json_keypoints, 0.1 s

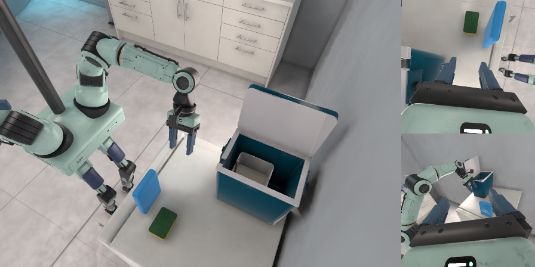R 193 -252 446, 76 64 -13, 64 -77 -6, 94. L 521 10 230, 12 -41 -90, -99 1 -13, 54. Camera 761 -360 877, -26 55 -79, 89 45 3
{"right": {"points": [102.2, -328.4, 461.3, 156.8, -207.9, 449.1, 229.5, -295.4, 442.4]}, "left": {"points": [506.7, 59.5, 338.4, 484.3, 10.4, 225.0, 557.6, 9.6, 235.0]}}

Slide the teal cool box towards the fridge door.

{"right": {"points": [102.5, -328.7, 461.2, 157.1, -208.2, 449.1, 229.8, -295.7, 442.4]}, "left": {"points": [537.7, 58.1, 362.2, 550.1, 38.5, 238.8, 618.3, 41.5, 267.4]}}
